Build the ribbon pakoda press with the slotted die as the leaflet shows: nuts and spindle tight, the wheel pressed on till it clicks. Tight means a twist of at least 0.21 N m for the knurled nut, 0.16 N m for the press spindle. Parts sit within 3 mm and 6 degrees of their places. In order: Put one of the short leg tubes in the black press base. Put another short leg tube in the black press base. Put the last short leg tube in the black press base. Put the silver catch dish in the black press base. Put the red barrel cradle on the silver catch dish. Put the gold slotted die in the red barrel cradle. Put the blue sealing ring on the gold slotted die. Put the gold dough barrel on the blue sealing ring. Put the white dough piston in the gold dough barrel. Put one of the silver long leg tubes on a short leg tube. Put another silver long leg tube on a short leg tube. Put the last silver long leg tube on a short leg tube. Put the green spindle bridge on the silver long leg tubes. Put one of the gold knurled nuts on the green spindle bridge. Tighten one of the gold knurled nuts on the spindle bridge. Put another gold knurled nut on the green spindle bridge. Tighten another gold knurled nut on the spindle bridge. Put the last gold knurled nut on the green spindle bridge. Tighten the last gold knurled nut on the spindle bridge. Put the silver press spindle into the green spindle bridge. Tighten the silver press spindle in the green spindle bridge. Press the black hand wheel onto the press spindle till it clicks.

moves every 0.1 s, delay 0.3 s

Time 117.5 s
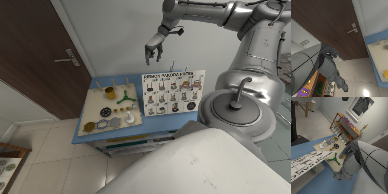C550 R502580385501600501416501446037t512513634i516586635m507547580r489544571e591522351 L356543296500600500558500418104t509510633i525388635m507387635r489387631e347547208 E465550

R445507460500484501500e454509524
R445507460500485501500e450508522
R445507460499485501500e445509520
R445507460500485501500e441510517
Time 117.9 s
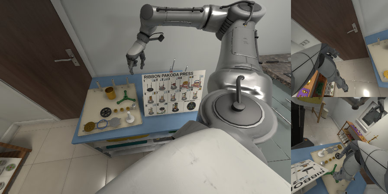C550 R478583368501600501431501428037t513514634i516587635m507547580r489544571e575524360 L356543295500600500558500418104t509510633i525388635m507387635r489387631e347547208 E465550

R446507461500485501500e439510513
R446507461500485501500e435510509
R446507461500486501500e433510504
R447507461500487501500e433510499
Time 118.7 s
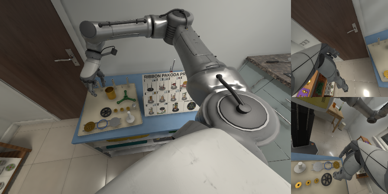C550 R432590335501600500467501406036t513515634i516587635m507547580r489544571e522531367 L357543295500600500558500418104t509510633i525388635m507387635r489387631e348547208 E465550

R458533470500492501500e447527479
R468546477500493502500e458533481
R483558487500495502500e474537486 Le499500501
R495565496e487541491
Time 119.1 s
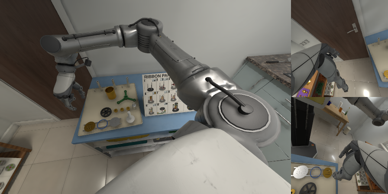C550 R410599320502600500482501402036t513515634i516587635m507547580r489544571e496538359 L357543295500600500558500418104t509510633i525388635m507387635r489387631e348546209 E465550

R501565501e493541493
R503561501e496538493
R502553500e497533492
R502542500
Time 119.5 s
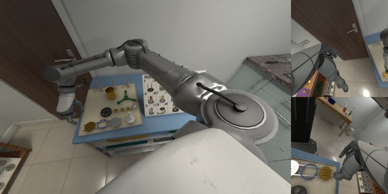C550 R405626316501600500487500401036t513515634i516587635m507547580r489544571e488554354 L357543295500600500558500418104t509510633i525388635m507387635r489387631e348547208 E465550

R502530501
R503519501
R502508501
hold
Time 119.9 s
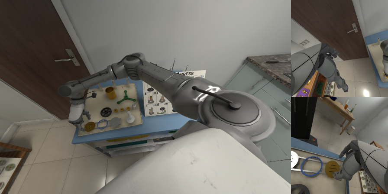C550 R405644316501600500486500401036t513515634i516587635m507547580r489544571e487566351 L357543295500600500558500418104t509510633i525388635m507387635r489387631e348546208 E465550

hold
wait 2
R502499500
R503499501
hold
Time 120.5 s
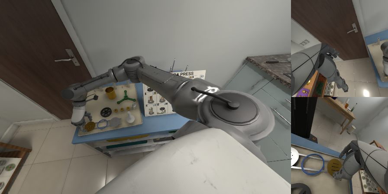C550 R405647316500600500486500401036t513515634i516587635m507547580r489544571e487567351 L357543295500600500558500418104t509510633i525388635m507387635r489387631e348546208 E465550

hold
R502499500
hold
R502500499
R502503499
R502507499
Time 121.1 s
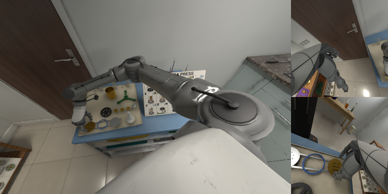C550 R406647317500600500486500401036t513515634i516587635m507547580r489544571e487567351 L357543295500600500558500418104t509510633i525388635m507387635r489387631e348546208 E465550

R502509499500501500500
R502509499
R502509499
R501508499
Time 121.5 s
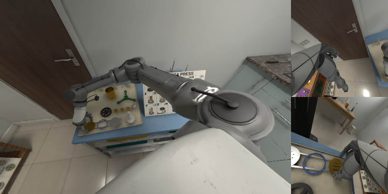C550 R406650316500600500486500401036t513515634i516587635m507547580r489544571e487569351 L357543295500600500558500418104t509510633i525388635m507387635r489387631e348546208 E465550

R501504499
Rt500502500i500496500
Rt500506500i500492500m500500498r500500498
Rt500506500m500500496r500500497
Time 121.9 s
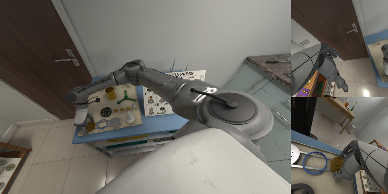C550 R406652316500600500485500401037t513514634i516587635m507547580r489544571e487571350 L357543295500600500558500418104t509510633i525388635m507387635r489387631e348547208 E465550

Rt500507499r500500497
Rt501508499i501491499m500500497r500500497
Rt501510499i501490499m500500497r500500497
Rt500510499i501488498m500500497r500500497
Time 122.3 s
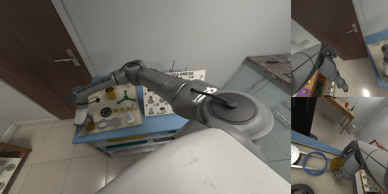C550 R406652316500600500485500401036t513515634i516585636m507548577r489544568e487571350 L357543296500600500558500418104t509510633i525388635m507387635r489387631e348547209 E465550

Rt500510499m500500497r500501497
Rt501510499i501490499m500500497r500501497
Rt501510499m500500497r500501497
Rt501510499m500500497r500501497
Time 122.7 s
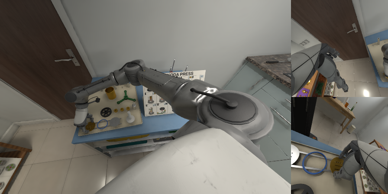C550 R406652316500600500485500401032t513517634i516583635m507548573r489544565e487571350 L357543296500600500558500418104t509510633i525388635m507387635r489387631e348547209 E465550

Rt501510499m500500497
R502502500t501510499m500501498r500501498
Rt501510499
Rt501510499m500501499
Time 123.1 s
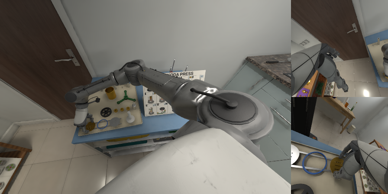C550 R406652316500600500485500401032t513517634i517583635m507548569r489546561e487571350 L357543296500600500558500418104t509510633i525388635m507387635r489387631e348547209 E465550

Rt501510499
Rt501510499
Rt501510499
Rt501510499
Rt501510499
R502496500t501510499e496497499
R502485500t501510499e500489503
R501470500t500510499e502481506
R502457500t500510499e503476508
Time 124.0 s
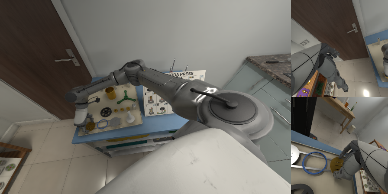C550 R406652316500600500485500401032t513517634i517583635m507549568r489546560e487571351 L357543296500600500558500418104t509510633i525388635m507387635r489387631e348547209 E465550

R502447500t500510499e503471508
R502440499t500510499e502466507
R501434499t500510499e503464506
R501433501t500510499e502464504
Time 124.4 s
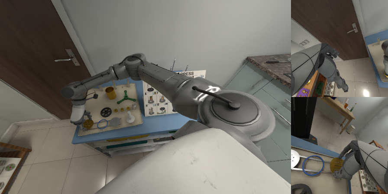C550 R406638316500600501485501401032t513517634i517582635m507549568r489546560e489560354 L357543295500600500558500418104t509510633i525388635m507387635r489387631e348546208 E465550

R508435505499502499500t500510499
R520440513499505499500t500510499e524467512
R535452523499506499500t500510499e538472517
R546466531499507499500t500510499e549479519
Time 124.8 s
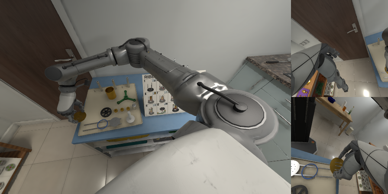C550 R406611317500600501485501401032t513517634i517582635m507549568r489546560e492544358 L357543295500600500558500418104t509510633i525388635m507387635r489387631e348547208 E465550

R552478535499508499500t500510499e555487518
R555486537499510498500t500510499e559491515
R556491538499510498500t500510498e560494511
R556493538499511498500t500510498e559495507
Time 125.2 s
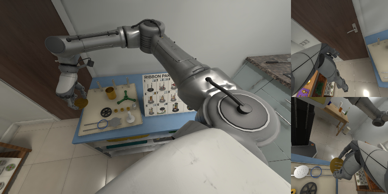C550 R421593327500600500476500403032t513517634i517582635m507549568r489546560e513534366 L357543295500600500558500418104t509510633i525388635m507387635r489387631e348547208 E465550

R556493538499512498500t500510498e560493502
R556493538499512498500t500510499e558494498
R557493538499512498500t500510499e557495494
R557493538499513498500t500510499e553495491
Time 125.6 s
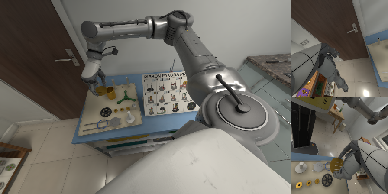C550 R444589343502600499461500408032t513517634i517582635m507549568r489546560e540530369 L357543295500600500558500418104t509510633i525388635m507387635r489387631e348547208 E465550

R556493539499513498500t500510499e550495488
R556493538499513498500t500510499e546495486
R556493538499514497500t500510499e542494484
R556493538499514498500t500510499e537495484
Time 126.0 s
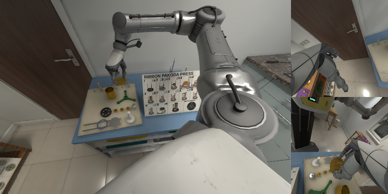C550 R468586359503600497444499417032t513517634i517582635m507549568r489546560e564527365 L356543295500600500558500418104t509510633i525388635m507387635r489387631e347546208 E465550

R556493539499514498500t500510499e533497484
R556492538499513498500t500510499e529497484
R556493538499513498500t500510499e523497486
R555492538499513498500t500510499e519497487
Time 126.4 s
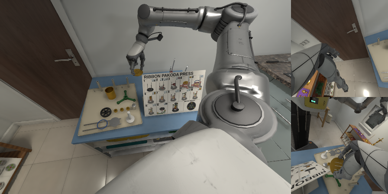C550 R491583376504600495429499430032t513517634i517582635m507549568r489546560e582524357 L356543295500600500558500418104t509510633i525388635m507387635r489387631e347547208 E465550

R555493538499513498500t500510498e514498490
R556493538500512498500t500510498
R556493537500511499500t500510498
R556492537499511499500t500510499
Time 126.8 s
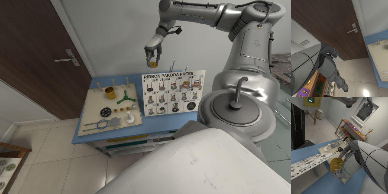C550 R514580392504600492416499445032t513517634i517582635m507549568r489546560e592523351 L356543295500600500558500418104t509510633i525388635m507387635r489387631e347547208 E465550

R556495538499510498500t500510499
R555499538500509498500t500510499
R551512534500508498500t500510499e484510514
R545528529500507499500t500510499e481516517
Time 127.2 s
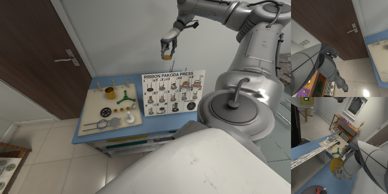C550 R538577408503599490408499460032t513517634i517582635m507549568r489546560e594524349 L356543295500600500558500418104t509510633i525388635m507387635r489387631e347547208 E465550

R532544521500505499500t500510499e481522516
R517558510500503498500t500510499
R506564502t500510499
R501565498501501499500t500510499
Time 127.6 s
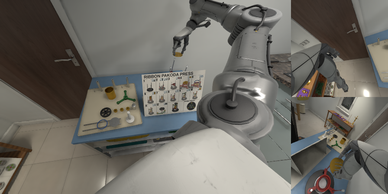C550 R558585422502599488404498470032t513517634i517582635m507549568r489546560e588530355 L356543296500600500558500418104t509510633i525388635m507387635r489387631e347547208 E465550

R500558498t500510499
R500548498t500510499e488525509
R500537498t500510499e487519507
R500525498t500510498
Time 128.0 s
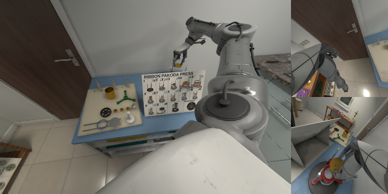C550 R560612424503599487404499472032t513517634i517582635m507549568r489546560e585543358 L356543295500600500558500418104t509510633i525388635m507387635r489387631e347547208 E465550

R500513498t500510498
R500505498t500510498
Rt500510499
Rt500510499
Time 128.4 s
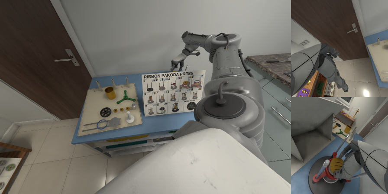C550 R561626424503599488404499472032t513517634i517582635m507549568r489546560e582549359 L356543295500600500558500418104t509510633i525388635m507387635r489387631e347546208 E465550

Rt500510499
Rt500510499
R499498498t500510499
R498497497t500510499
R498497496t500510499
Rt500510499
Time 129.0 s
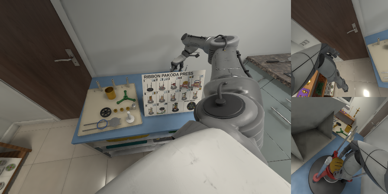C550 R560627424503599488404500473032t513517634i517582635m507549568r489546560e582549360 L356543295500600500558500418104t509510633i525388635m507387635r489387631e347546208 E465550

Rt500510499
Rt500510499
Rt500510499
R499500498501500500500t500510499
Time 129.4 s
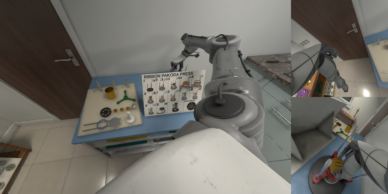C550 R560627424503599488404500473032t513517634i517582635m507549568r489546560e583548359 L356543295500600500558500418104t509510633i525388635m507387635r489387631e347546208 E465550

R499502497503500501500t500510498
R499504497503500502500t500510498
R500504498t500510498
R500504499t500510499
R499504499t500510499
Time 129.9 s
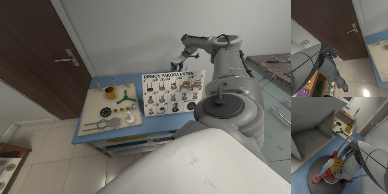C550 R560629423502600491404499473032t513517634i517582635m507549568r489546560e585548358 L356543295500600500558500418104t509510633i525388635m507387635r489387631e347546208 E465550

R499504498t500510499
R500504498t500510499
R500498498t500510499
Rt500510499
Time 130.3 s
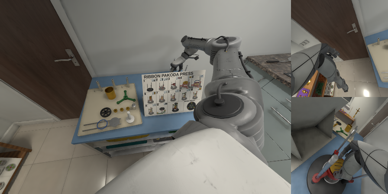C550 R559631424501600491404499472032t513517634i517582635m507549568r489546560e584550359 L356543295500600500558500418104t509510633i525388635m507387635r489387631e347546208 E465550

Rt500510499
Rt500510499
Rt500510499
Rt500510499
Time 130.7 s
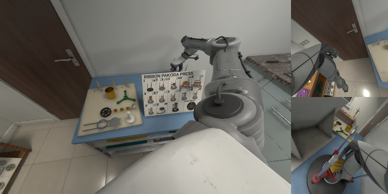C550 R559631424501600491404499472032t513517634i517582635m507549568r489546560e584550359 L356543295500600500558500418104t509510633i525388635m507387635r489387631e347546208 E465550

Rt500510499
R500498498t500510499
Rt500510499
Rt500507499i500493499m500499503r500499503
R500498498t500503500i500499500m500498508r500499506
Rt500499500i499502500m500499507r500496508
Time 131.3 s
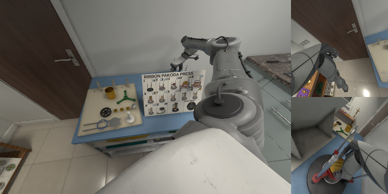C550 R560631424501600491404499472032t513517634i517582635m507549568r489546560e584550359 L356543295500600500558500418104t509510633i525388635m507387635r489387631e347546208 E465550

Ri500503500m500499508r500497508
Rm499500506r500499506
R500497498i500502500
R500489498
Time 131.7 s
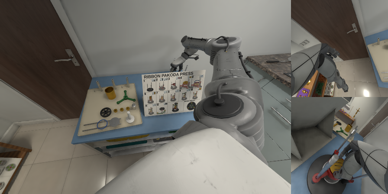C550 R560630424501600491404499472031t513518634i516583635m507547575r489543567e584550358 L356543295500600500558500418104t509510633i525388635m507387635r489387631e347546208 E465550

R500479498m500500501
R499466498
R499455498
R499444498
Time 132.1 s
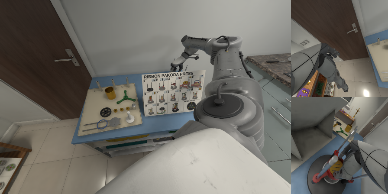C550 R560628423501600491404499472033t513517634i516585635m506547580r489543571e586547358 L356543295500600500558500418104t509510633i525388635m507387635r489387631e347546208 E465550

R498438497t500498500i500502500e504472495
R491438492500499500500e505470493
R481443485499498500500i500501500
R468456475499497500500
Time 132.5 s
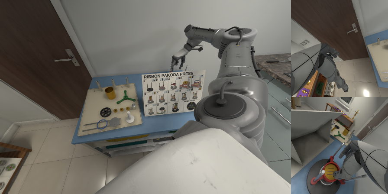C550 R559608423502600491404499472034t513516634i516585635m506547580r489543571e590536354 L356543295500600500558500418104t509510633i525388635m507387635r489387631e347546208 E465550

R457471466499497500500
R451485461499496500500
R448494459498495500500
R447498459498495501500
